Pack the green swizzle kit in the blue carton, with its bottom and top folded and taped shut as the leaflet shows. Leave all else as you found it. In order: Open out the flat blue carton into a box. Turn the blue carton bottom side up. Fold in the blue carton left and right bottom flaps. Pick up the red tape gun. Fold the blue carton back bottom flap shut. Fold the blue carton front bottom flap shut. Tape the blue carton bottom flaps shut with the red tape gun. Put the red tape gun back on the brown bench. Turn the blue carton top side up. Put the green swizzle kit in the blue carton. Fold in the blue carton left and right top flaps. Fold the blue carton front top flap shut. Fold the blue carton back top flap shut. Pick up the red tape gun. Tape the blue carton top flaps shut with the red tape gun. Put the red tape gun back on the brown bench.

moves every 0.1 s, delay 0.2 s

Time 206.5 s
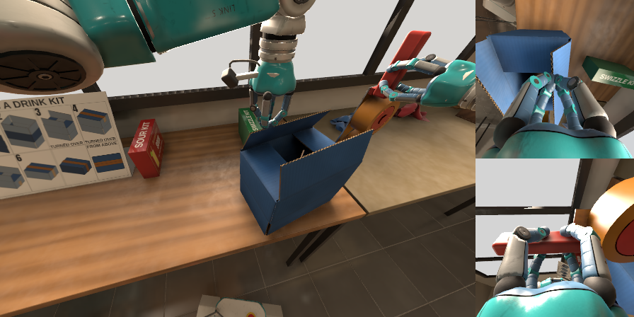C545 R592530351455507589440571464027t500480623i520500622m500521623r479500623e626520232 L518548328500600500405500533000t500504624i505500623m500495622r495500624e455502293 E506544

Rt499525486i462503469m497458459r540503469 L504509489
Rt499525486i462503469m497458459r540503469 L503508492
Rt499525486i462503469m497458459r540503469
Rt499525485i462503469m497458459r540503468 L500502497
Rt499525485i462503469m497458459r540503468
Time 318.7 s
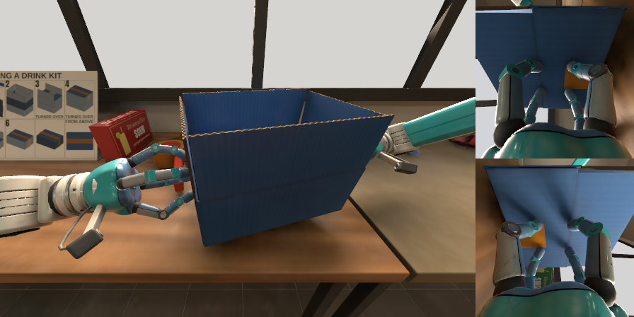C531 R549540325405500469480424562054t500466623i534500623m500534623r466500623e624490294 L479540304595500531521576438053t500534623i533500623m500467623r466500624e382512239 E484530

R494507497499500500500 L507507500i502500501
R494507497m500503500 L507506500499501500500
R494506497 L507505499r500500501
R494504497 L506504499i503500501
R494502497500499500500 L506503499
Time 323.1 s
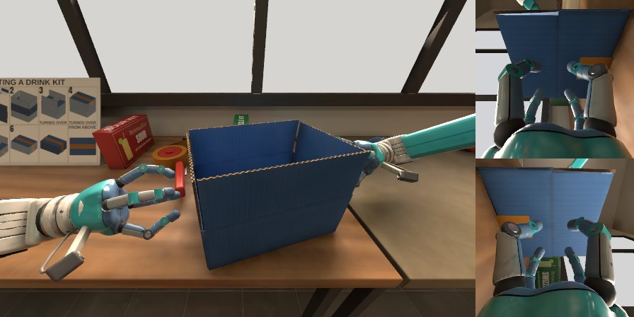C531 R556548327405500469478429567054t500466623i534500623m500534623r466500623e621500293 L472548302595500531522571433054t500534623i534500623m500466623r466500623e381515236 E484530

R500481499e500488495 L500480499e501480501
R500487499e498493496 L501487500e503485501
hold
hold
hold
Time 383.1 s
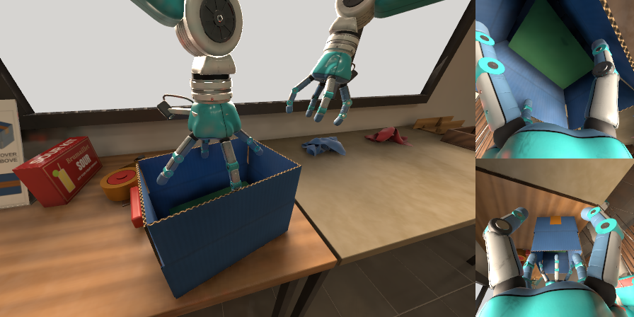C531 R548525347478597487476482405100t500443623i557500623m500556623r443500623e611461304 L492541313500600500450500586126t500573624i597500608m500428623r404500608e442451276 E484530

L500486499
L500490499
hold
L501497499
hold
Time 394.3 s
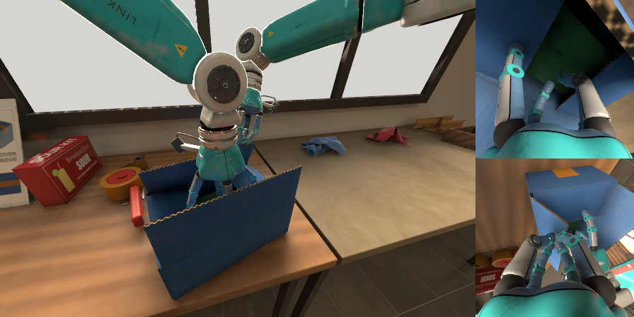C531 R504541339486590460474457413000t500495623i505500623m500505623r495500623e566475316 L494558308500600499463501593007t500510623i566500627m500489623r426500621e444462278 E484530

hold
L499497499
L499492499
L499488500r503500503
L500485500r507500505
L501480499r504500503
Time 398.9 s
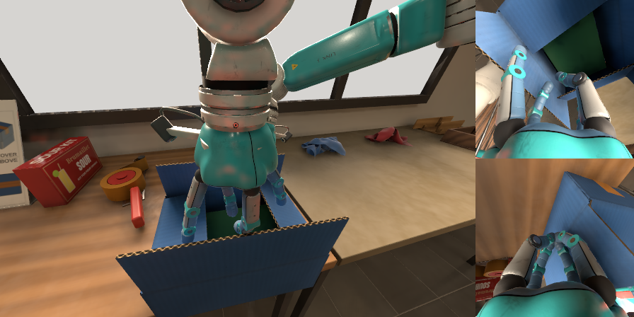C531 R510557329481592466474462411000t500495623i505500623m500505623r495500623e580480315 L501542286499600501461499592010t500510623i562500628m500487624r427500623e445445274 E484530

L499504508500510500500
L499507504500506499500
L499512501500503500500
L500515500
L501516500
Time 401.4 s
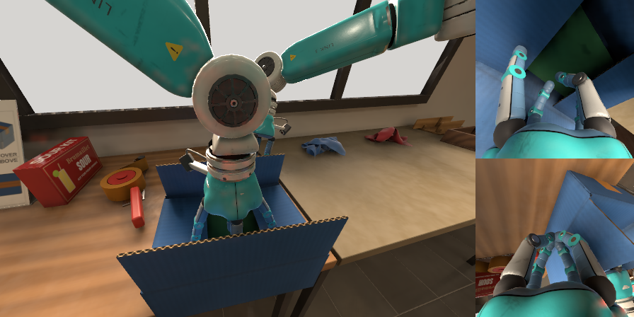C531 R509552332481592466474462411000t500493623i507500623m500506623r493500623e579478316 L500560292500600500482500598007t500510623i561500628m500490623r429500625e446460278 E484530

R501489502502503500500 L499500500500499500500
R500490503503503500500 L498500502500498500500
R499491503504502499500 L498500503500498500500
R498491504504502499500 L498500505500497500500
R497491505503501499500 L498500507500496500500
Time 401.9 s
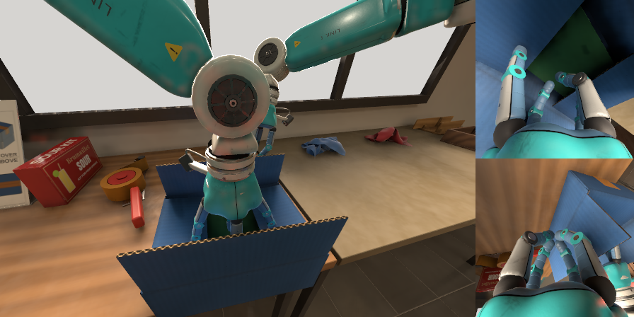C531 R510547335479593471470466411007t500490623i510500623m500510623r490500623e580474316 L500560292500600499480501598007t500510623i561500628m500490623r430500625e445460278 E484530

R495491507503501499500 L497500509500495500500
R494491507504500499500 L497500510501495500500
R493491508504500500500 L497500510501495501500
R493491509504499500500 L497500510500495501500
R492491511504499500500 L496499511500494500500
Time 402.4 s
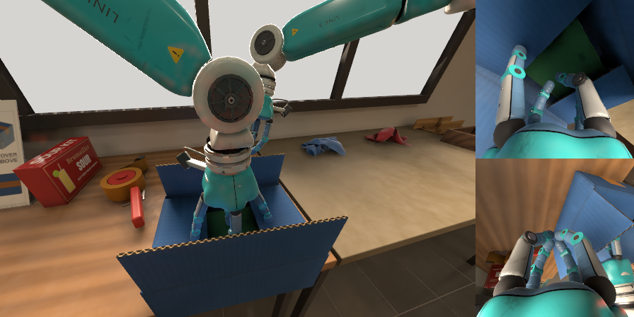C531 R508544338480595477467472410007t500490623i510500623m500510623r490500623e578471316 L499560295501600499475501597007t500510623i562500628m500490623r430500626e444461278 E484530

R492491511503499500500 L496499511500494500500
R491491511503499500500 L496500512500494500500
R491491510504499500500 L496500511500494500500
R492491509504499500500 L495500511501494500500
R493491508504499500500 L495500511501494500500
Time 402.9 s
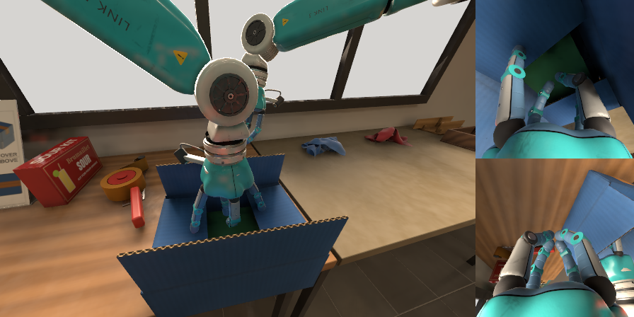C531 R503540344481597484469478407007t500490623i510500623m500510623r490500623e574469316 L497560301500600499465501594007t500510623i562500628m500490623r431500626e444463278 E484530

R493491506503498500500 L496500511500494500500
R494490504503498500500 L496500510500495501500
R495491501502498500500 L496500508500496501500
R497492498501498500500 L495499507500496500500
R499493495500498500500 L495499506500496500500r493500496
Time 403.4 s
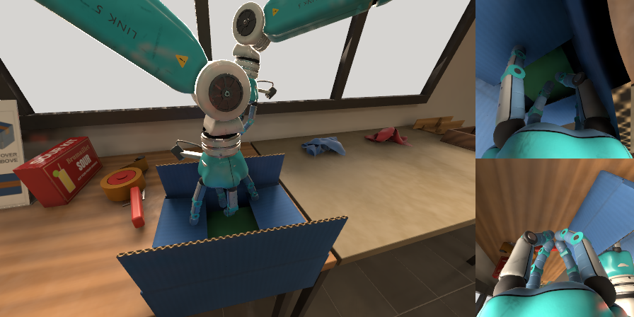C531 R499535348481598489471484405007t500490623i510500623m500510623r490500623e569467316 L495560307500600500455501589007t500510623i562500628m500490623r431500626e443465278 E484530

R501494493500498500500 L496499506500497500500
R504496490 L498499504500498500500r493500496
R505498489500499500500 Lr493500495
R503499493 L499499501r493500495
R501499497 Lr496500497
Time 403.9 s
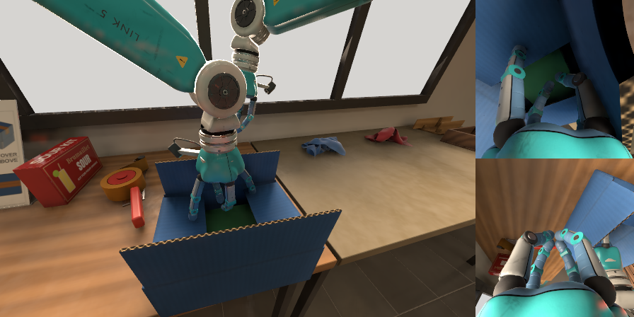C531 R499533345482598490475485404007t500490623i510500623m500510623r490500623e571465316 L494560310500600500451500587007t500510623i562500628m500490623r426500623e443466278 E484530

hold
hold
R505499497500502501500t500496500i504500500m500504500r496500500
R510500492500504502500t500488500i513500500m500512500r487500500
R516500487499507503500t500487500i514500500m500513500r486500500
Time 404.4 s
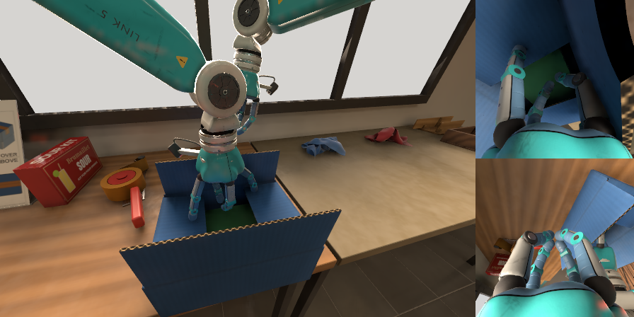C531 R500533344482598489475485404007t500490623i510500623m500510623r490500623e572465316 L494560310500600500450500587006t500510623i562500628m500490623r422500620e443466278 E484530

R519499485498508504500
R521499483498509504500
R522499481498510504500
R522498481498509504500
R521498482498509504500
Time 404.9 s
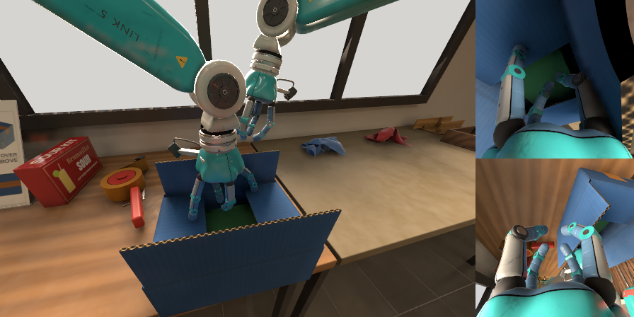C531 R507534338476597490466482408032t500477623i523500623m500522623r477500623e586463315 L494560310500600500450500587006t500510623i562500628m500490623r422500619e443466278 E484530

R518499484498508503500e524493491
R515500487499506502500
R510501491500504502500
R506506494499503501500
R503511498
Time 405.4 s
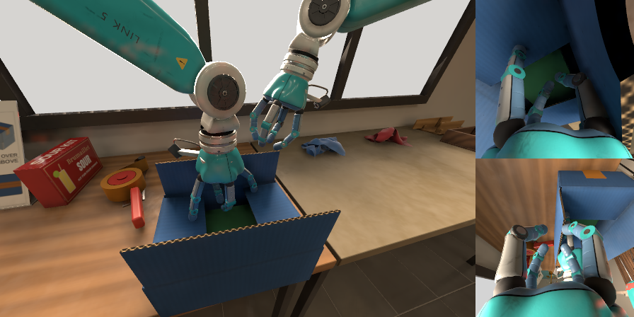C531 R518534329468594493452477415034t500476623i524500623m500524623r476500623e600460310 L494560310500600500450500587006t500510623i562500628m500490623r422500619e443466278 E484530

R501516499
R500520500
R500522500
R500522500
R500521500
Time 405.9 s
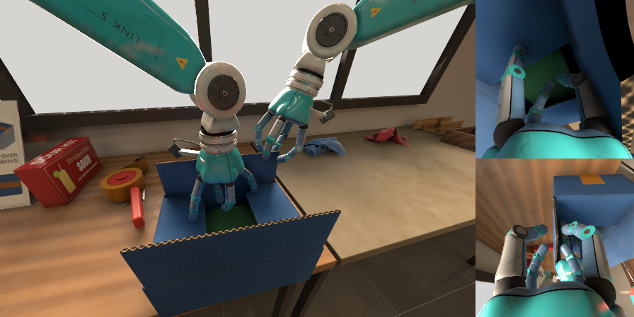C531 R520540327467594493450476417034t500476623i524500623m500524623r476500623e602464310 L494560310500600500450500587006t500510623i562500628m500490623r422500619e443466278 E484530

R500516500
R499511500
R499505500
hold
hold
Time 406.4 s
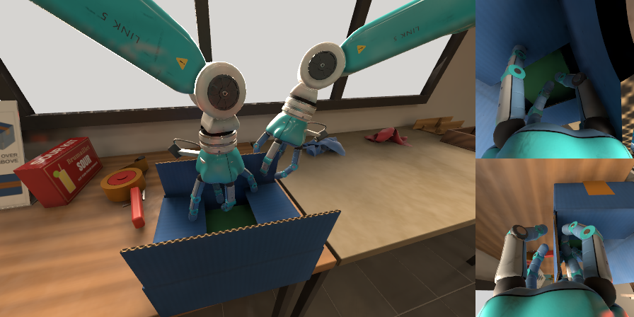C531 R520552327466594493450476417034t500476623i524500623m500524623r476500623e600470311 L494560310500600500450500587006t500510623i562500628m500490623r422500619e443466278 E484530

R500499501
R500500503 L499498501
R499501504 L498497501500499500500
R498501505500499500500
R497500505 L498497503500498500500
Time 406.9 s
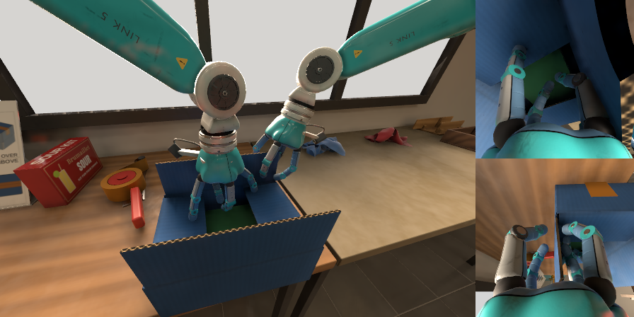C531 R520553328467594493450476417034t500476623i524500623m500524623r476500623e599471311 L494560310500600500450500587006t500510623i562500628m500490623r422500619e443466278 E484530

R497499505500498500500 L497498504
R496498505500497500500 L497498505500497500500
R495498506500497500500 L496498505500496500500
R494498509501496500500 L495499506500496500500
R493499510500496500500 L494499507500496500500
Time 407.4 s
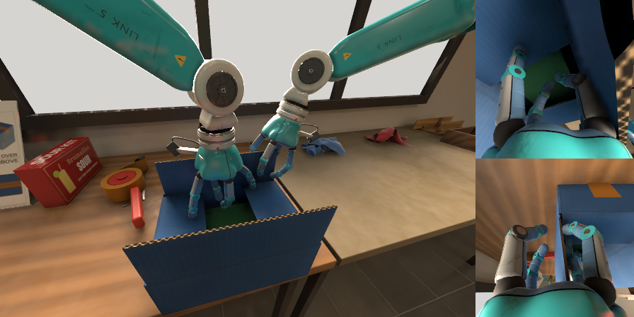C531 R518553331467594491453475415034t500476623i524500623m500524623r476500623e597472312 L493560311500600500447500585006t500510623i562500628m500490623r421500619e442466278 E484530

R492499511500496500500 L494499508500495500500
R491499511500495500500 L494499508500494500500
R490498511500495500500 L493499508500494500500
R490498511500495500500 L492499508500494500500t500501500
R490498512501495500500 L493500508500494500500t500502500
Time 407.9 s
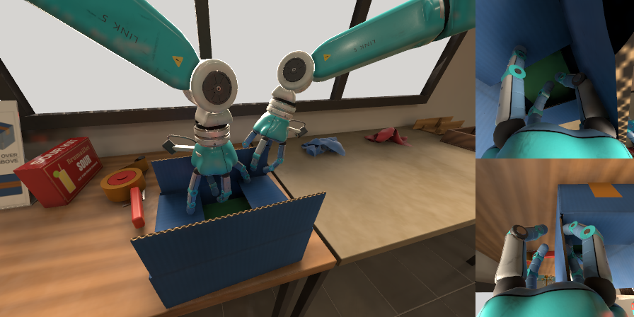C531 R514554337468594488460475411034t500476623i524500623m500524623r476500623e592475314 L491560315500600500441500581006t500510623i561500628m500490623r421500619e442467278 E484530

R490498511501495500500 L493500507500494500500t500502501
R489498511500495500500 L493500507500494500500t500503501
R489498511500495500500 L493499507499494500500
R490498510500495500500 L493499506499495500500
R491498508500496500500 L493499505500496500500
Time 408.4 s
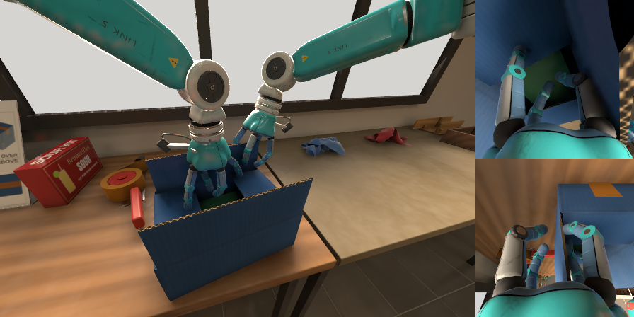C531 R509553342469594486468476408034t500476623i524500623m500524623r476500623e584478315 L488560318500600500434500575007t500511623i562500628m500490623r421500619e440468279 E484530

R492498506500497500500 L493499505500496500500
R493498506501497500500 L494499504500496500500
R494498505501497500500 L495499503500496500500
R495498503500498500500 L496499503
R497498502500499500500 L497499502500498500500
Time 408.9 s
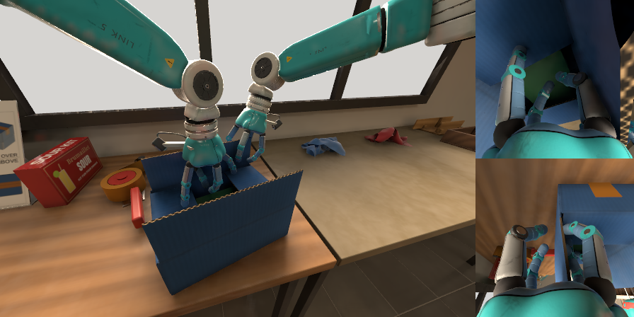C531 R504553347470594484476476406034t500476623i524500623m500524623r476500623e576480316 L485560321500600500428500569008t500511623i561500628m500490623r420500619e440469279 E484530

R498498501500499500500
L498499501
hold
Ri499500500
hold
R500498499
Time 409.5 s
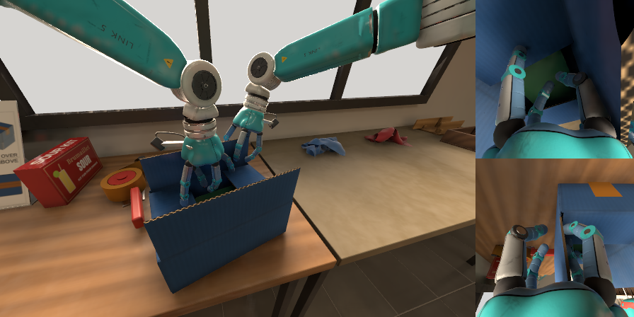C531 R502553348471594483478476406034t500476623i525500624m500524623r476500623e574481316 L484560322500600500427500568008t500511623i561500628m500490623r420500619e439469279 E484530

R503496497500501500500 L500499498500501500500
R506493495 L501499496500502500500
R506489494500501500500 L503500494500504500500t500498500
R503485494 L505500492499505500500t500496499i501500500
R502481495 L507500490499506500500t500497499
R502479497 L507500489500506500500r502500501
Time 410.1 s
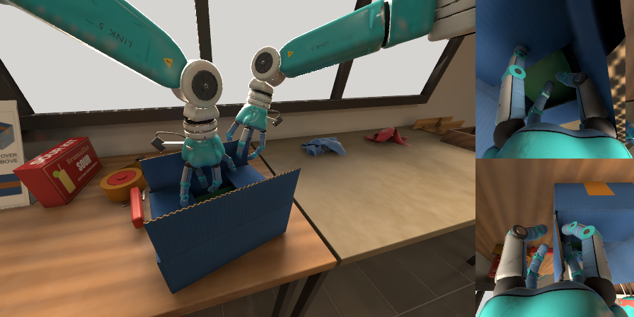C531 R504550346470594483476476406034t500476623i524500624m500524623r476500623e577478316 L485560321500600500430500571007t500511624i561500628m500490623r420500618e439468278 E484530

R501478498 L508500488500506500500t500501500i498500500
R500478499 L507500488499507500500r503500502
R500480499 L508500488499507500500
R500482499 L508499488500507500500
R500485498501500499500 L508499488500507500500
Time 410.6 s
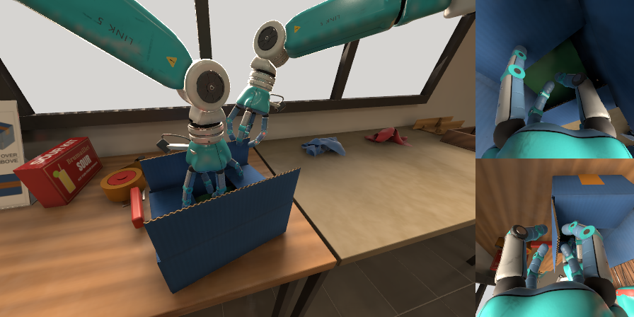C531 R505540345470594483476476406034t500476623i524500624m500524623r476500623e580472316 L488560316500600500438500579006t500510623i561500628m500490623r419500618e440467278 E484530

R498488496502500497500 L507500489500506500500
R495491494503500495500 L507500489500506500500
R493495493504500493500 L506500490499506500500
R494497494504500493500 L506500491499505500500
R495497495503500495500 L505500492499504500500
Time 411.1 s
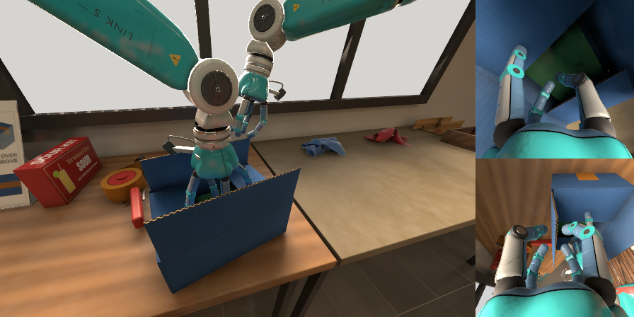C531 R503534344475596486475480405034t500476623i524500624m500524623r476500623e579467316 L492559311500600501447499585006t500510623i561500628m500490623r420500619e441465278 E484530

L504500494
R500499498501500499500
hold
hold
hold
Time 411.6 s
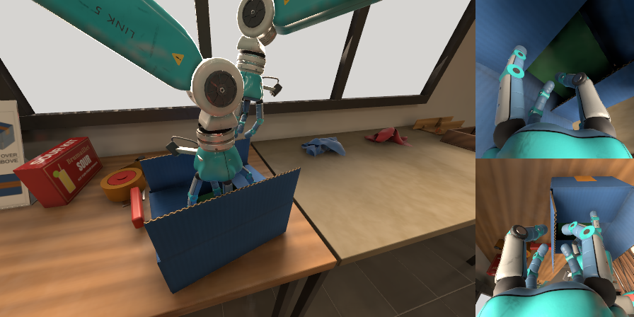C531 R502534342482598490474486405034t500476623i524500624m500524623r476500623e575464316 L493559310500600500451500587006t500510623i561500628m500490623r420500619e442465278 E484530

hold
hold
R501499498
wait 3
R500500500t500509500i491500500m500492500r509500500 L501500497
R500501500t500513500i487500500m500488500r512500500 L501501497
R500502499t500512500i488500500m500488500r513500500 L502501496
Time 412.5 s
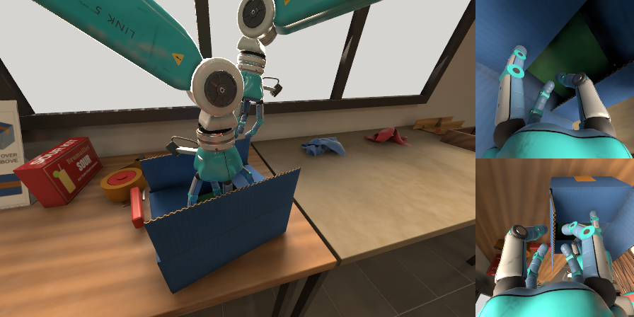C531 R502534342482598490474486405034t500476623i524500624m500524623r476500623e575464316 L493559310500600500451500587006t500510623i561500628m500490623r420500619e442465278 E484530

R500503499t500505498i492500497m500493498r508500497 L502501495
R500504498t500514492i479500488m500480489r521500488 L502501495
R500505498t500503499i495500498m500496498r504500498 L501502495
R500504498t500509496i488500494m500488494r512500494
R500503499t500515490i479500485m500479486r520500486 L501502496
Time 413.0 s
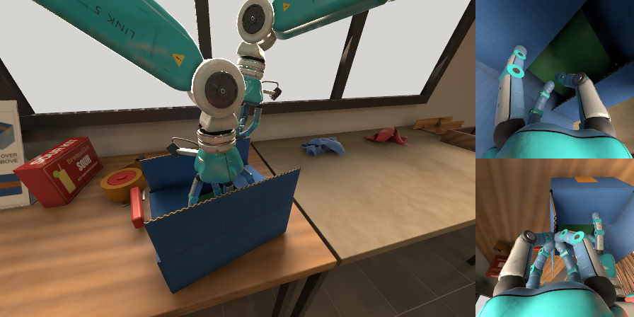C531 R502536342482598490474486405004t500491621i508500621m500509621r492500620e575466316 L493560309500600500451500587006t500510623i561500628m500490623r420500619e442465278 E484530

R501502499t500516489i478500483m500478484r522500484
R502502497t500498501i502500502m500503502r497500502
R503502495t500501500i498500500m500498500r501500500
R504503493t500505497i493500496m500492496r507500496
R506504491t500508495i492500495m500489493r510500494
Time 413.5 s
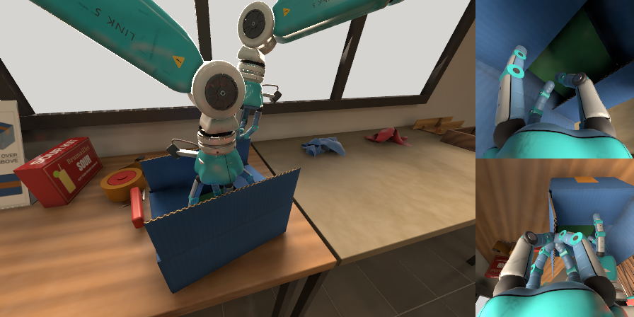C531 R502538342481598491474486405003t500492622i505500620m500509621r493500621e575466316 L494560309500600500451500587006t500510623i561500628m500490623r420500619e442465278 E484530

R507504489499500500500t500507496i493500496m500491494r508500495e507496499
R507505488t500506497i494500497m500492495r507500496 L501500497
R507505488t500507497i492500497m500490495r509500496
R506506489t500508496i491500496m500489494r509500495
R506507489t500506497i494500497m500492496r507500496
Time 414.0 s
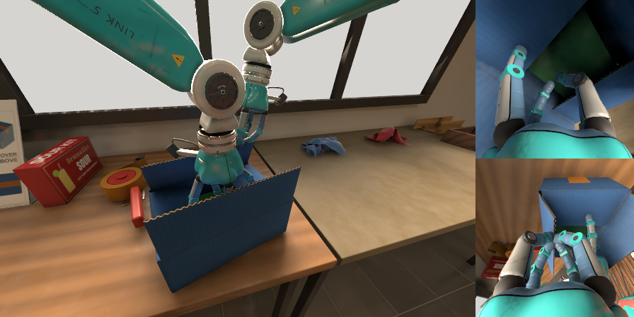C531 R505539337481598490474485405003t500492622i505500620m500508621r494500620e578464316 L494560308500600500451500587006t500510623i561500628m500490623r420500619e442465278 E484530

R506508490t500504498i497500499m500495498r503500498
R505507491
R505507493m500495497
R504506494r504500498
Rm500495497
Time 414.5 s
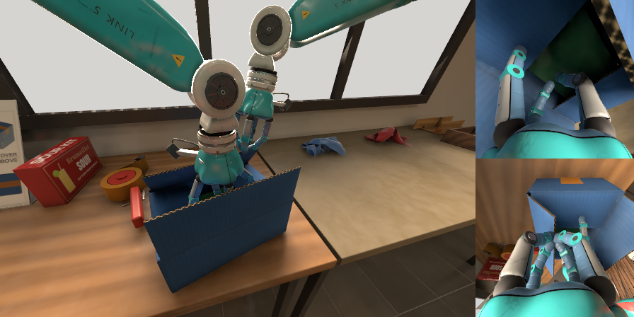C531 R507541333481598490474485405003t500492622i505500621m500509622r493500621e581464316 L494560308500600500451500587006t500510623i561500628m500490623r420500619e442465278 E484530

Rt500503499i498500499m500496498r503500499
hold
hold
Rr502500499 L501497497
Rt500502499i499500500m500497499 L502494496
Rm500498499r501500499 L502490496
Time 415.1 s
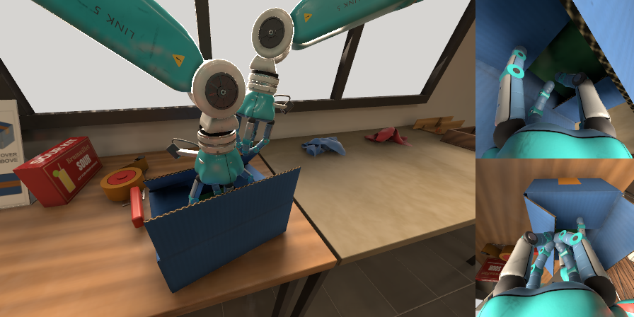C531 R507542332481598490474485405004t500492622i505500621m500509622r493500621e582465315 L494560308500600500451500587006t500510623i561500628m500490623r420500619e442465278 E484530

Rt500501499i500500501 L502488496
Ri501500501m500498499r501500500 L502485498
L501483499
Rt500503499i499500499m500496498r503500499 L500479500
R502502499t500504499i498500499m500495498r504500498 L499477500
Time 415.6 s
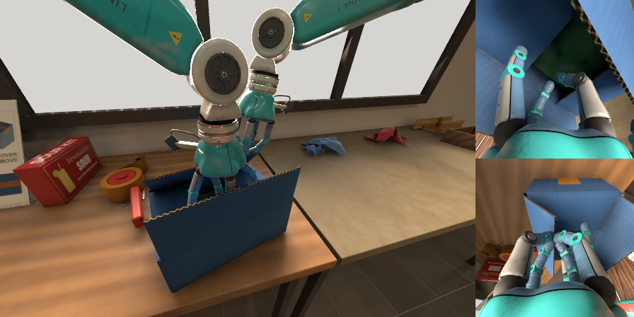C531 R507542332481598490474485405005t500491622i505500621m500510622r493500622e582465316 L494554307500600499451500587006t500510623i561500628m500490623r422500620e442461278 E484530

R502503498 L500476500
R503504497m500496498 L499476500
R504507495t500502499i499500500m500497498r502500499 L499477496
R505509493t500501499i500500501m500498499r501500500 L498479493
R505511492i501500501m500499500r499500500 L498481490
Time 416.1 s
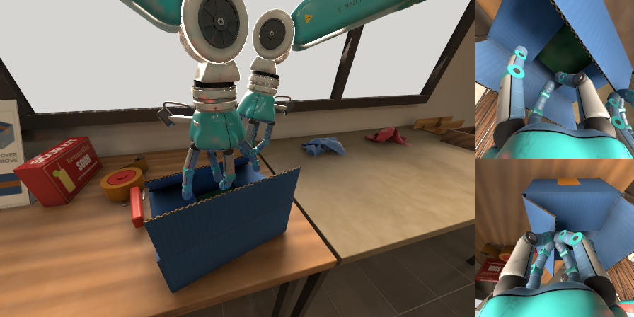C531 R507542332481598490474485405004t500492623i506500621m500509622r493500622e582465316 L494543307500600500451500587006t500510623i560500628m500490623r422500620e440454277 E484530

R505512492m500499500 L498483488
R505513493t500501500 L497486486
R505514493m500498499r501500500 L497489485
R504514494t500502499i498500499m500496498r503500499 L497492483
R504515495m500497498r502500499 L497494481
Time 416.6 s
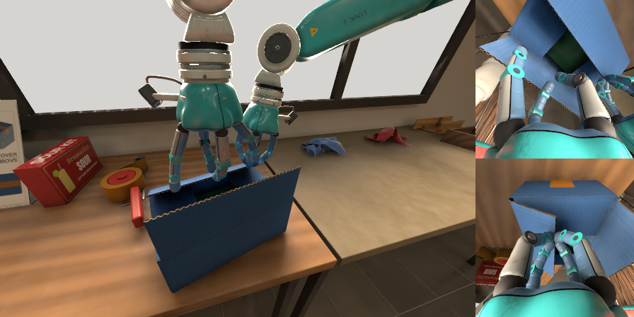C531 R509548328481598490474485405004t500492622i507500622m500510623r492500622e584467315 L492535301500600500451500587006t500510623i560500628m500490623r422500620e436446275 E484530

R503514495t500501500i499500500m500498499 L497496480
R503514496r501500500 L498498481
R502511497t500502500i498500499m500497499r502500499 L499498488
R502509498t500498501i503500501m500501501r497500501
R502506499t500497501
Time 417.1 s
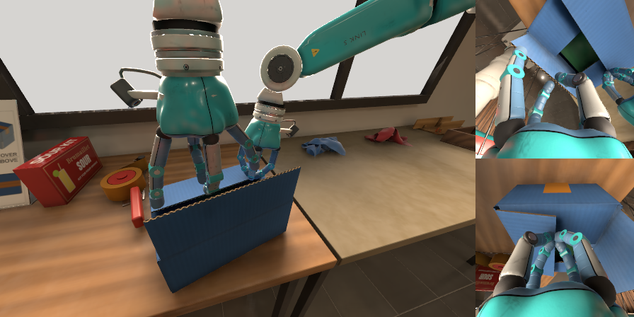C531 R511555326481598490474485405004t500492622i507500622m500509622r492500622e584470315 L491533292500600500451500587006t500510623i560500628m500490623r422500620e434440273 E484530

R501504499r498500501
R501503499
Rt500496502
hold
hold
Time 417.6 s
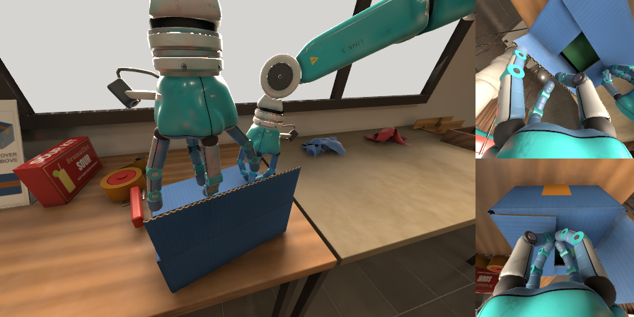C531 R511557326481598490474485405005t500492622i510500623m500510623r490500623e584472315 L491533291500600499451500587006t500510623i560500628m500490623r422500620e434440273 E484530

Rt500495502
Rt500495503
hold
Rt500495503 L500499500
Rt500494503
R501500500
hold
Rt500494503 L501498499t500496500i520500491m500504500r482500488
R500500502498500498500t500493503 L503499496t500495500i536500480m500505500
R499500504496500497500 L504500493m500505500r485500490
R498500506495500496500 L503501495t500497500m500504500
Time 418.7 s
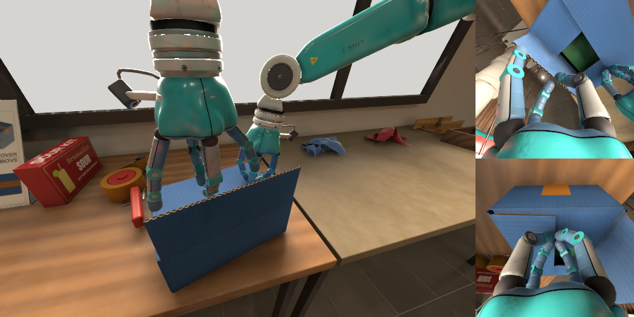C531 R511557326481598490474485405005t500491623i510500623m500510623r490500623e584472316 L491533291500600499451500587006t500510623i561500628m500490623r422500620e434440273 E484530

R497499507493500496500t500493503 L501502498t500492495i506500495m500513492r499500500
R496499508492500496500 L500503500t500481487i498500502m500527479r503500503
R496499508492500495500t500493503 L500504500t500472476i495500504m500537462r505500504
R496500508493500495500 L500505500t500471474i495500504m500538458r505500504
R497500507493500496500 L500505499t500472475i495500504m500538459r505500504
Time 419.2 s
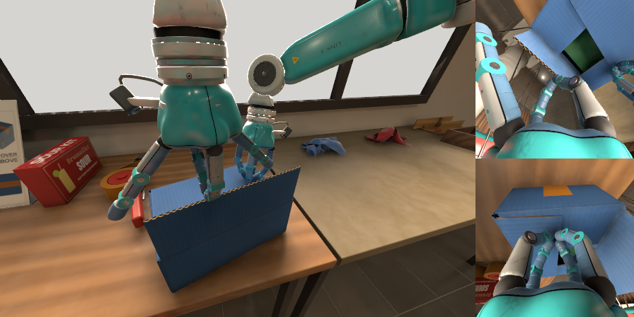C531 R510557328487597481473478406006t500490623i510500623m500510623r490500623e578475316 L492535289500600499451500587000t500504623i595500610m500496623r404500609e435440273 E484530

R497500506493500497500 L500504499i495500504r505500504
R497501504495500497500 L500503500i494500504r505500504
R499501502497500498500 L499503500m500539458r506500504
L498503502t500476478
L497503505500500500500t500480483i497500502m500537464
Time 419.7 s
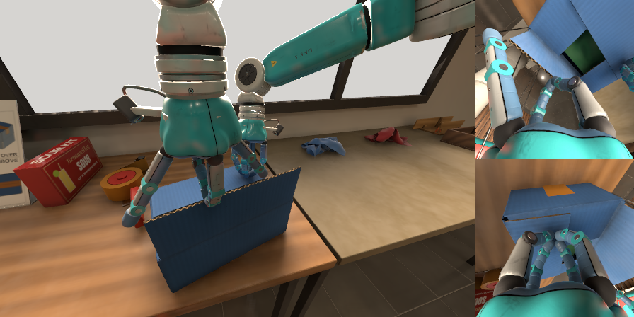C531 R508557332494595468471468410007t500490623i510500623m500510623r490500623e569478316 L492537290500600500451500587000t500501621i588500615m500495623r411500615e435442274 E484530

R500501500 L495503507t500483487i497500502m500533471r502500501
L494503509t500487491i498500501m500529477
L493504510t500491494i501500499m500524483
L493505511t500494497i503500498m500518489r499500499
Rt500494502 L492506512t500498500m500512494r497500498
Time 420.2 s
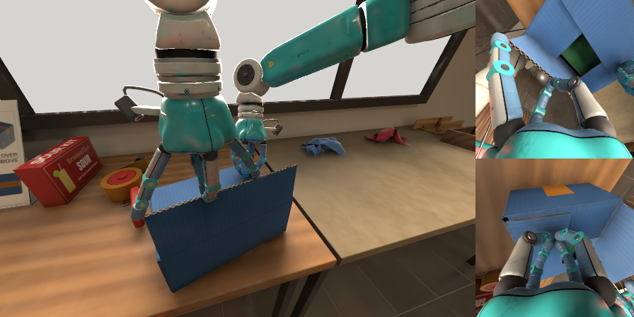C531 R508557332495594467470467410007t500490623i510500623m500510623r490500623e568479316 L491537292500600500451500587000t500499620i582500619m500494624r417500619e434443274 E484530

L492508512t500499500i505500497m500511494r495500497
L492509511i505500496r494500496
L493510510i505500497
Rt500494503 L493510511r496500497
L493511510t500497499
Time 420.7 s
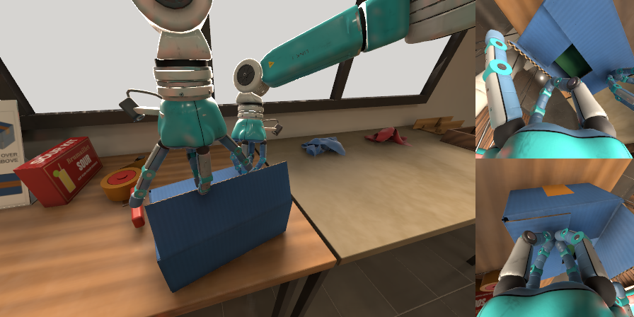C531 R507557332495594467470467410007t500490623i510500623m500510623r490500623e568479316 L487539298500600500451500587000t500500621i587500616m500494624r413500616e432446275 E484530

L494511508i502500498m500511494r499500499
L496508504t500496498i502500498m500512493
L498505500t500495497m500513492r501500501
Lt500494496m500514491
Lt500493495i503500498m500516490r501500501
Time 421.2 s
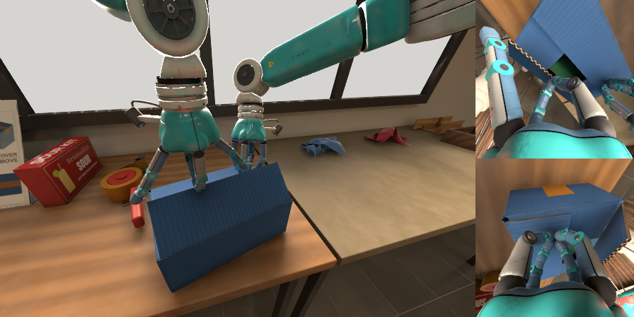C531 R508557332495594467470467410006t500490623i510500623m500510623r490500623e568479316 L485543303500600500451500587000t500501622i590500614m500495623r410500614e431450276 E484530

L499504499
L498507501t500491494m500518488r501500501
L496511503
L496514504t500489493i500500499m500520487
L496515503t500487492i499500500m500521486r499500499
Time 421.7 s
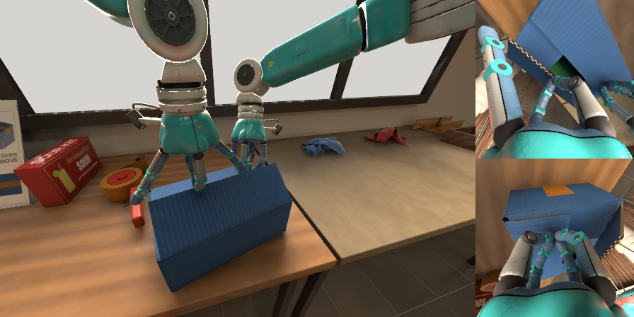C531 R508557332495594467470467410006t500490623i510500623m500510623r490500623e568479316 L484544304500600500451500587000t500502622i591500613m500495623r411500614e431450276 E484530

L497515501t500486491m500521485
L497516500t500484489i501500499m500521484r499500499
L498515499t500488492m500515489r501500501
L499514498t500491495m500510493r502500501
L500514497t500490494i504500497m500511492r501500501
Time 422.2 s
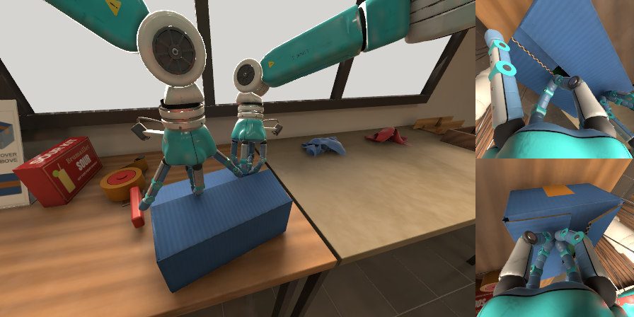C531 R508557332495594466470467410006t500491623i510500623m500510623r490500623e568479316 L482551307500600501451499587000t500504623i587500616m500499621r410500614e431455277 E484530

L500513497t500489493m500513491r499500499
L501511496t500487492m500514490r501500500
L501509496m500515490r499500499
L501507496t500485491m500516489
L501505497t500485490m500517487
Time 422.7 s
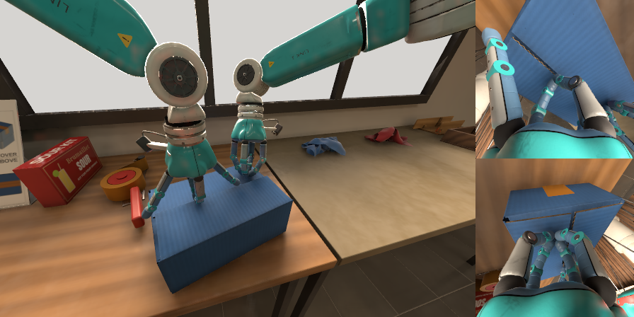C531 R508557332495594466470467410006t500490623i510500623m500510623r490500623e568479316 L482556308500600501451499587000t500505623i589500615m500499621r412500615e432460278 E484530

Lt500484489i501500499
Rt500493503 L501502496t500483489m500518486r497500498
Lt500482488m500519485
Lt500482487m500520483
L501501496t500481486i502500499m500521482r499500499
R501499499 L501498496t500480486m500522481
